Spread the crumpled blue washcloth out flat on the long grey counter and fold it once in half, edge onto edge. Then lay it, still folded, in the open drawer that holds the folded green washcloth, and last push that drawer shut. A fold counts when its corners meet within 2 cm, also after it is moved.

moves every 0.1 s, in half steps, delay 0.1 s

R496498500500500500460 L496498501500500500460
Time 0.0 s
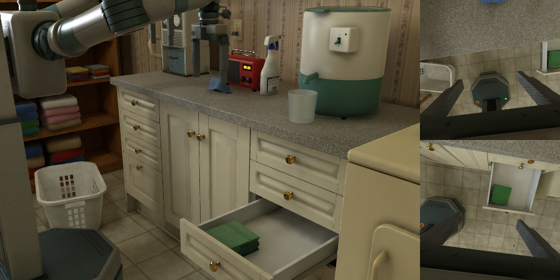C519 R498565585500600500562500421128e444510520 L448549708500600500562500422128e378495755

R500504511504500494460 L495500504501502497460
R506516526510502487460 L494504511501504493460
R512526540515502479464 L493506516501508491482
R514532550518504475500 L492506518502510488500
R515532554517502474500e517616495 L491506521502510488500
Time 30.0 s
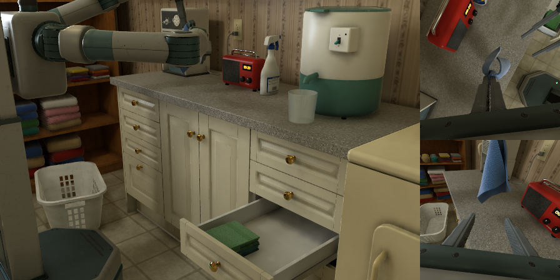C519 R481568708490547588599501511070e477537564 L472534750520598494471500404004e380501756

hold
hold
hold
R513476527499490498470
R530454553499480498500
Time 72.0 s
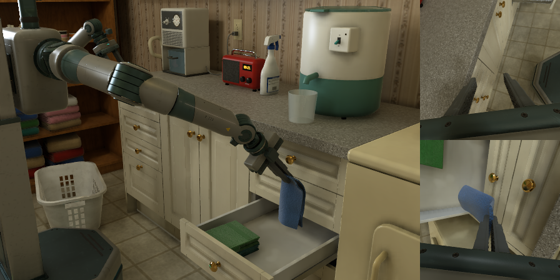C519 R561641552561574530558433546006e445555517 L393591761549586490456515412064e295581795

hold
hold
hold
hold
hold
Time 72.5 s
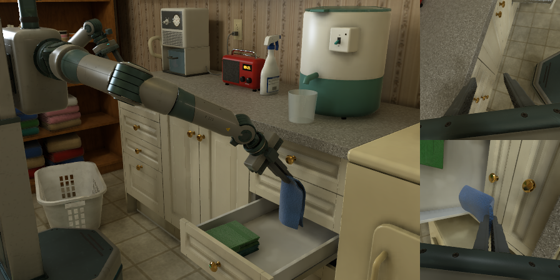C519 R561641553561574530558433546006e445555517 L393591761549586490456515412064e295581795

hold
hold
hold
R506514509503502497500
R512532514505502496500
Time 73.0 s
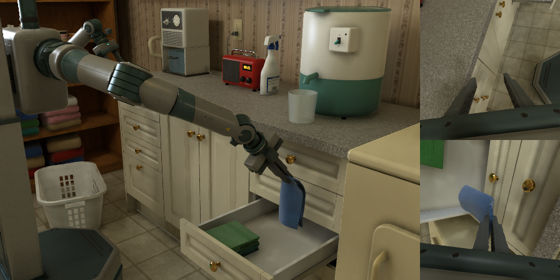C519 R561642553561573530558433546006e445555517 L393591761549586490456515412064e295581795

R521550520506502493500e543504543
R523554519506500493500e543514543 Le504504499
R519548516504500494500
R516540513504502494500
R512538513
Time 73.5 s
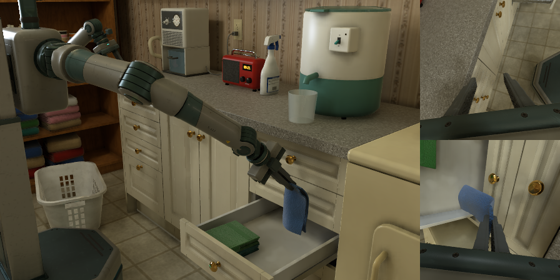C519 R565650556563570533556430544006e451555523 L393591761549586490456515412064e295581795

R511532511502502495500
R512526513502500495500
R509524511503500497500
R509524511505500496500
R509526511
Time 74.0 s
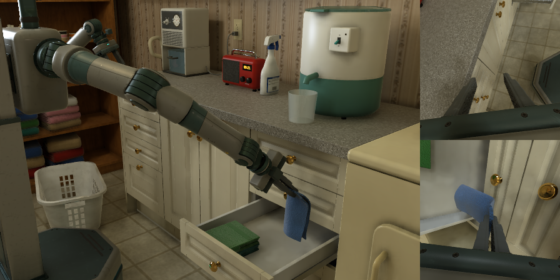C519 R568657559565568534554427542006e455562527 L393591761549586490456515412064e295581795

R508536510504502494500
R507546508
R507558508502502495500
R503564501
R481576486497500503500
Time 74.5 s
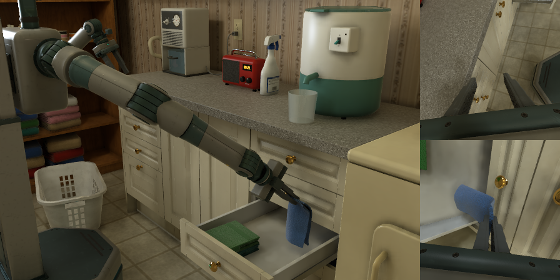C519 R570667560567566535552425541006e455575531 L393591761549586490456515412064e295581795

R459586469490500513500e491550510
R439592456484500519500e491534504
R430596449480502525500e495530504
R426596446477502529500e497526508 L498498501
R426598444476502531500e505526517
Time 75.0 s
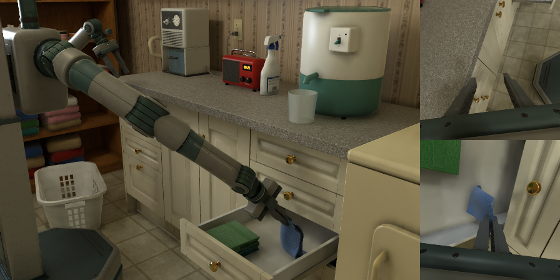C519 R560686553558576528561436547006e453582531 L393591761549586490456515412064e295581795

R425596442475500534500e510524524
R424592440475500534500e514524529
R430578444474500532500e516520530
R435564451476500531500e518516534
R440552453475500529500e520516533
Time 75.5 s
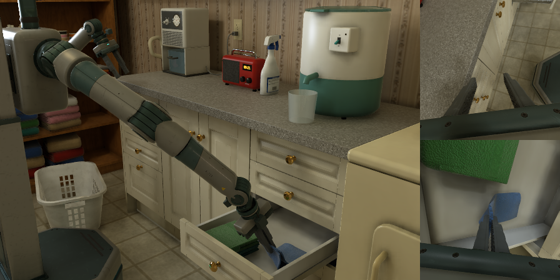C519 R546704542540590514572459556006e455586536 L393591761549586490456515412064e295581795

R447542459477500529500
R460528471483500522500
hold
hold
hold
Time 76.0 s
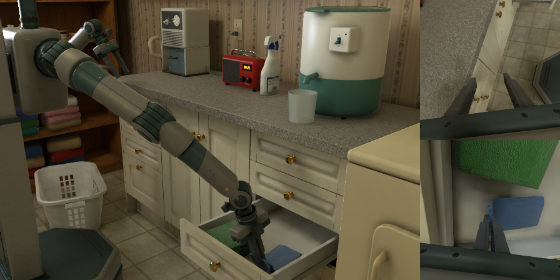C519 R539709536528596505577475559005e457588540 L393591761549586490456515412064e295581795

hold
R498498501
R498498501498500501522
hold
hold
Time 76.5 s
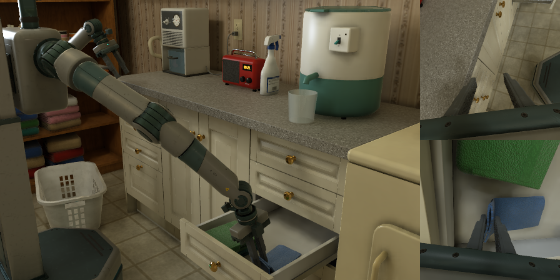C519 R539710536527596504577476560027e457588540 L393591761549586490456515412064e295581795

hold
hold
R489498494494500507500
R475500480486500519500
R468478479484498519500
